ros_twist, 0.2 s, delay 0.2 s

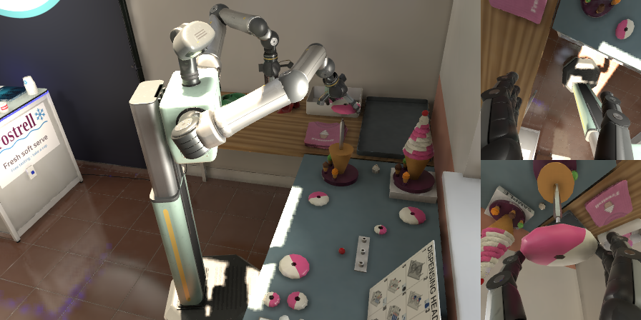R 637 180 1139, 42 33 -85, -59 81 2, 112, tips 0 -68 145, 23 78 145, 0 62 147, -23 77 145. L 347 321 1158, 0 0 -100, 0 -100 0, 126, tips 0 76 145, 23 -74 147, 0 -74 147, -23 -74 147. Base. Camera 308 -1325 1902, -7 83 -55, 100 2 -10

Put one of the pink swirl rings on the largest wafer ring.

right_twist: {linear: {x: -0.022, y: -0.013, z: -0.101}, angular: {x: 0.00, y: 0.00, z: 0.00}}
right_gripper: {position: 0.097}
right_thumb: {thumb_x: 0.000, thumb_y: 0.000, thumb_z: 0.000}
right_index: {index_x: 0.000, index_y: 0.000, index_z: 0.000}
right_middle: {middle_x: 0.000, middle_y: 0.000, middle_z: 0.000}
right_ring: {ring_x: 0.000, ring_y: 0.000, ring_z: 0.000}
left_twist: {linear: {x: 0.000, y: 0.000, z: 0.000}, angular: {x: 0.00, y: 0.00, z: 0.00}}
left_gripper: {position: 0.126}
left_thumb: {thumb_x: 0.000, thumb_y: 0.000, thumb_z: 0.000}
left_index: {index_x: 0.000, index_y: 0.000, index_z: 0.000}
left_middle: {middle_x: 0.000, middle_y: 0.000, middle_z: 0.000}
left_ring: {ring_x: 0.000, ring_y: 0.000, ring_z: 0.000}
cmd_vel: {linear: {x: 0.000, y: 0.000}, angular: {z: 0.00}}
